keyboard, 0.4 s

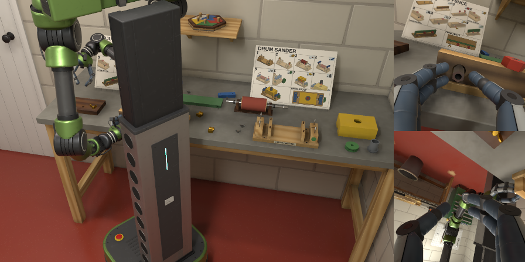R -571 910 1651, 1 67 -74, 89 34 31, 26, tips 0 -22 146, 12 21 147, -12 21 147. L -360 1059 1549, 17 1 99, 98 -15 -16, 30, tips 0 23 145, 12 -24 146, -12 -24 146. Base. Camera 1102, 0 59 81, 100 1 0

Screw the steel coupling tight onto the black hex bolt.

R> x1 L> x1 thumb 0 4 2 index 0 -3 1 middle 0 -3 1
